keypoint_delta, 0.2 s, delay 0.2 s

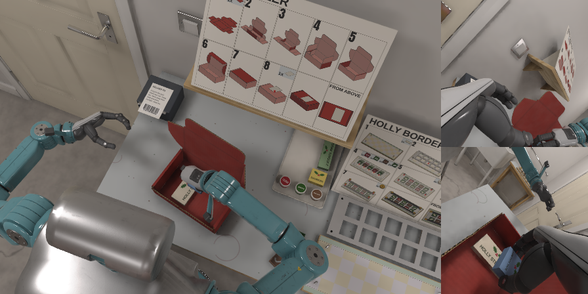R -66 1327 441, 10 98 17, -84 -1 55, 44, tips 14 16 124, 21 74 125, 4 75 125. L -295 1241 558, 87 1 -49, -49 0 -87, 60, tips 15 -10 124, 21 -84 125, 4 -84 125. Base. Camera 2281, 0 92 39, 100 0 0

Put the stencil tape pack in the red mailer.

R486535542488499509513498494t501520496i499488497m500492498 L500500500498500496502500504t500500500i500499500m500500500 B500500500
